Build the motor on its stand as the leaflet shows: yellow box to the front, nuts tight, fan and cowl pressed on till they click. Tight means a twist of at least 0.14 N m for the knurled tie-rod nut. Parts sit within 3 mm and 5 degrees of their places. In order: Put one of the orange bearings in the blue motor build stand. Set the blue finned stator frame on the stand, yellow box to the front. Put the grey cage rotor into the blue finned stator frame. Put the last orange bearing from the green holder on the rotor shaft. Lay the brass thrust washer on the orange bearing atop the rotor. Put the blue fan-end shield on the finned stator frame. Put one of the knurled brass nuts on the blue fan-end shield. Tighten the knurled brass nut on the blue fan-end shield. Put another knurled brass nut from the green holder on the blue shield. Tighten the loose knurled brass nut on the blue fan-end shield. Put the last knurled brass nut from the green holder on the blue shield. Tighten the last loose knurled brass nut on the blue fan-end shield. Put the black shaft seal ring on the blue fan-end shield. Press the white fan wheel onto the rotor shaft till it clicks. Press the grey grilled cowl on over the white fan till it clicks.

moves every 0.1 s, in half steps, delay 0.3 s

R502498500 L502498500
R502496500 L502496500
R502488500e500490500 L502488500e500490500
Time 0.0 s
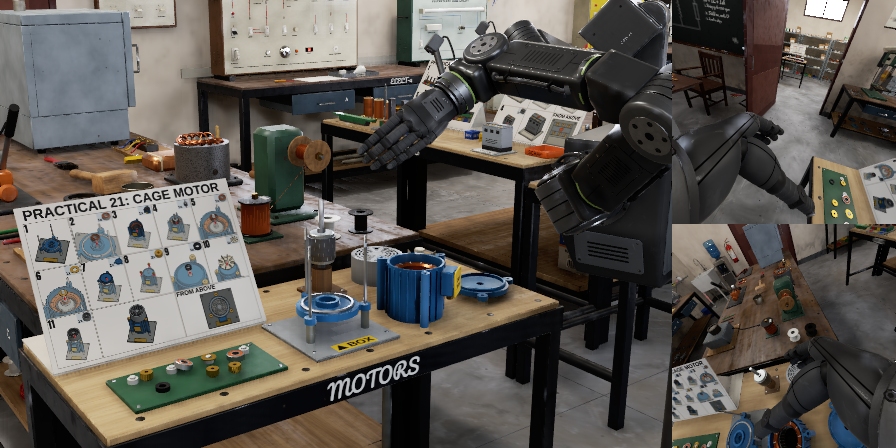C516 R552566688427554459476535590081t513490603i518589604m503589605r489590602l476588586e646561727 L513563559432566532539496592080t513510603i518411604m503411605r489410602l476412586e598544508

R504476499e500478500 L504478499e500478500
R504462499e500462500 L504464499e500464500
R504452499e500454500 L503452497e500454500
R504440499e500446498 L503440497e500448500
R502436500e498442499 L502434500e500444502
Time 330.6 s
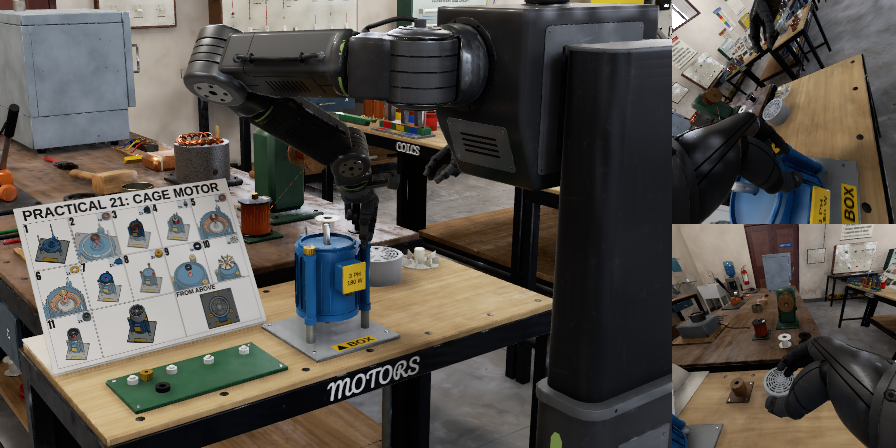C516 R550603687432571482474500597035t513515604i520563605m505563605r492534556l482533550e656555649 L512619631500600500475500403016t513484605i514446604m506464562r492467555l482467550e457535568

L482502512i498489502
L485502516i498487502
L490502517i497484502
L496502517i497482502
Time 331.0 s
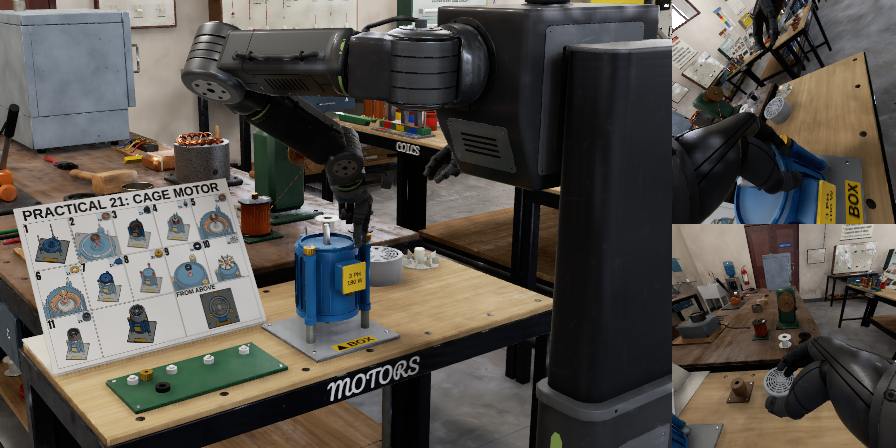C516 R550603686432571482474500597035t513515604i520563605m505563605r492534556l482533550e656555649 L509619632500600500475500403015t513484605i514448603m506464562r492467555l482467550e456534568

L504502516i498481502
L511500512i499487500
L512498506i501500500
L512498499i502507500
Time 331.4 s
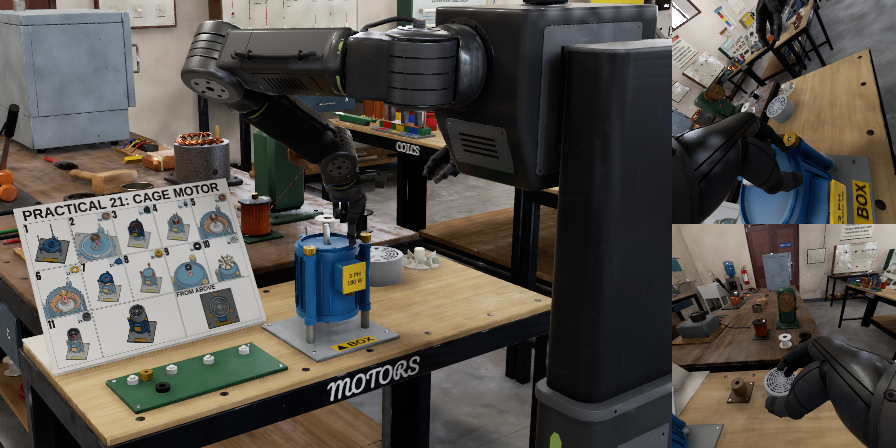C516 R549603687432571482474500597035t513515604i520563605m505563605r492534556l482533550e656555649 L508620635500600500476500403023t513484605i511432606m506464562r492467555l482467550e457534569

L513498495i501508500
L515500492e507500511
L516500490i501505500
L517500486
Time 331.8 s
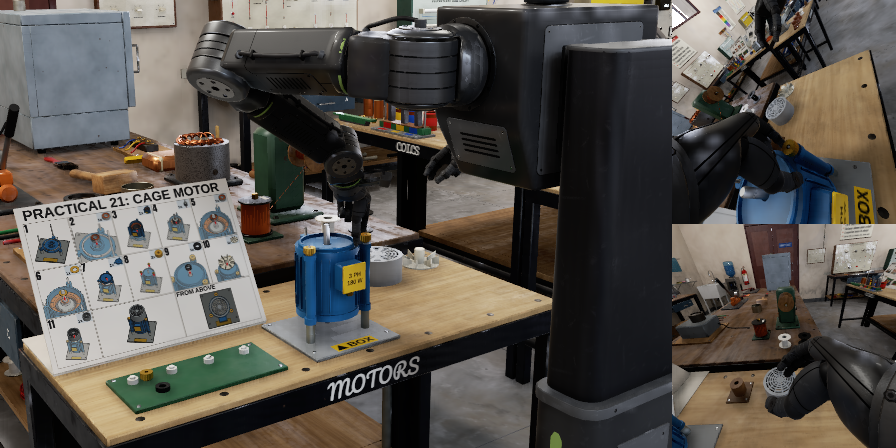C516 R550603687432571482474500597035t513515604i520563605m505563605r492534556l482533550e656555649 L510620636500600500476500403023t513484605i512433606m506464562r492467555l482467550e458534571

L518498481i502507500
L515500478i502508499
L510500481i502510499
Li501511499
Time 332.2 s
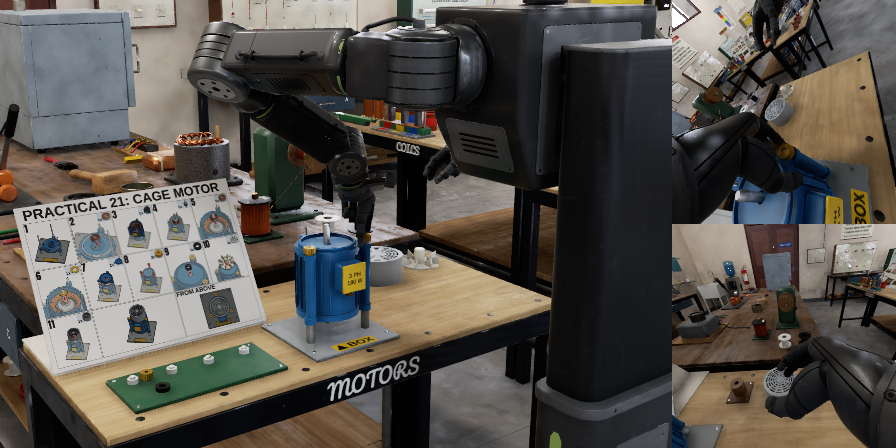C516 R550603687432571482474500597035t513515604i520563605m505563605r492534556l482533550e656555649 L512620635500600500476500403024t513484605i512432606m506464562r492467555l482467550e459534571

Li501511499
hold
Li500509498
hold
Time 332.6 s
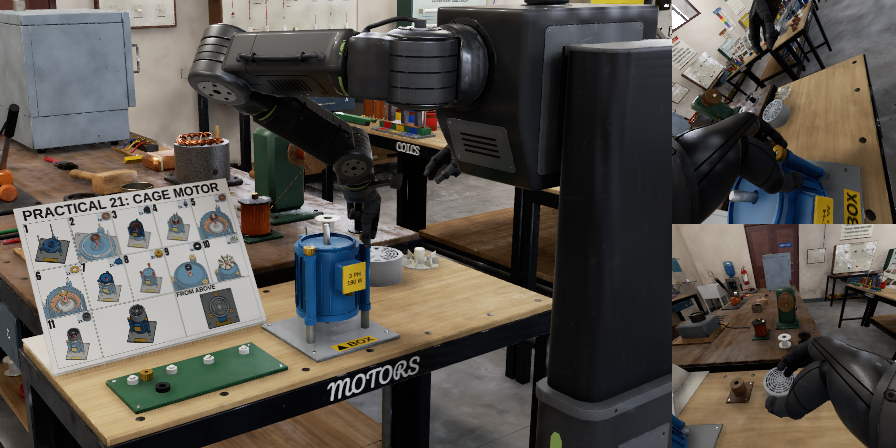C516 R550603687432571482474500597035t513515604i520563605m505563605r492534556l482533550e656555649 L514620634500600500475500403022t513484605i514436606m506464562r492467555l482467550e458535571

Li499505499
Li499502500
Li498501500
L495500495i498500500
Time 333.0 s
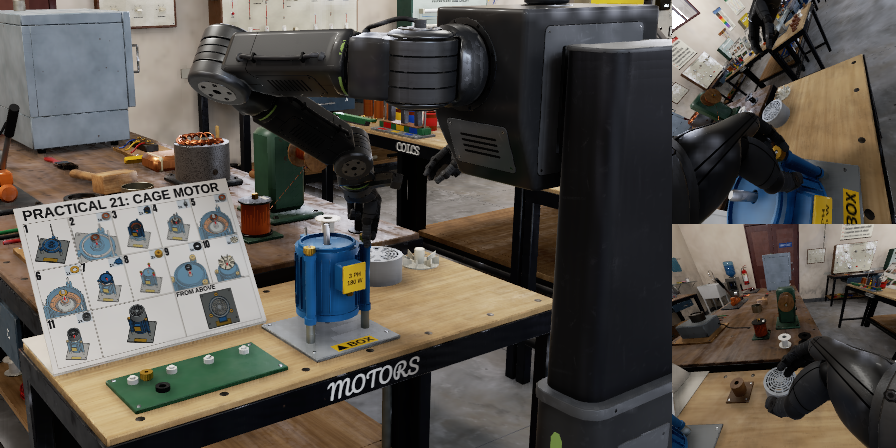C516 R550603687432571482474500597035t513515604i520563605m505563605r492534556l482533550e656555649 L514620633500600500475500403019t513484605i514442605m506464562r492467555l482467550e458535571

L494500493i498499500
L493500489i498499500
L491500488i498498500
L487500489
L484500491
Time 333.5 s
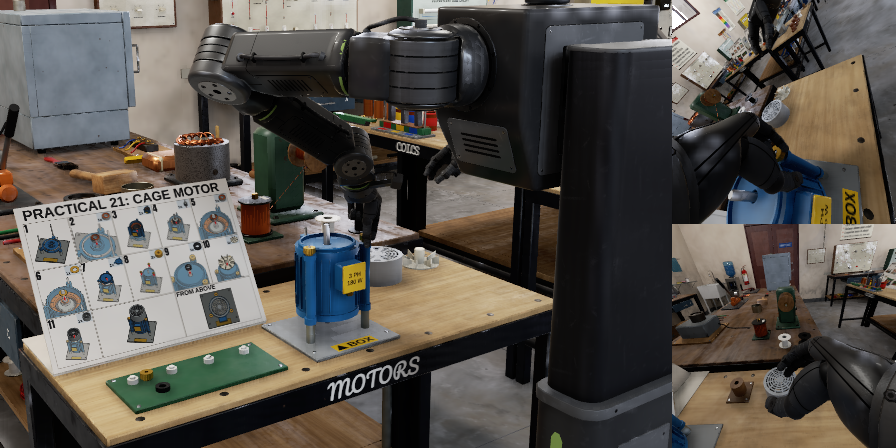C516 R550603687432571482474500597035t513515604i520563605m505563605r492534556l482533550e656555649 L514620633500600500475500403019t513484605i513441605m506464562r492467555l482467550e458535570

L478500495i498501500
L475500500
L472502502
L469502507i497503499
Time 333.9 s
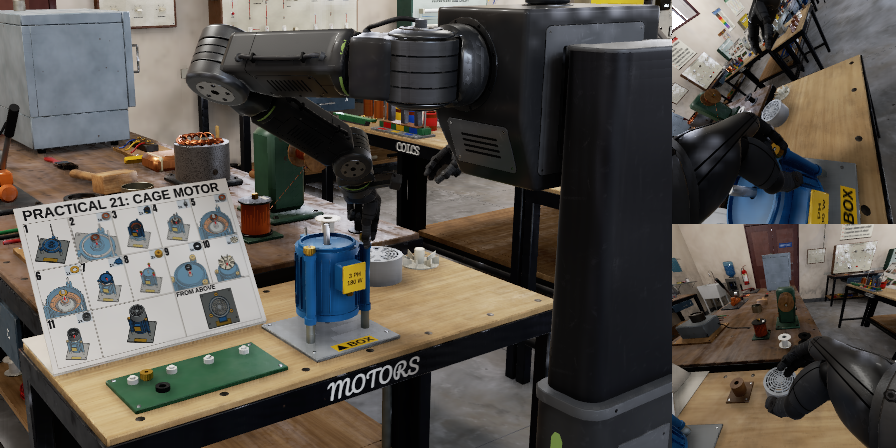C516 R550603687432571482474500597035t513515604i520563605m505563605r492534556l482533550e656555649 L514620632500600500475500403021t513484605i514436606m506464562r492467555l482467550e457535569

L468502512
L467502516i495503499
L468502520i493503499
L470502521i492502499
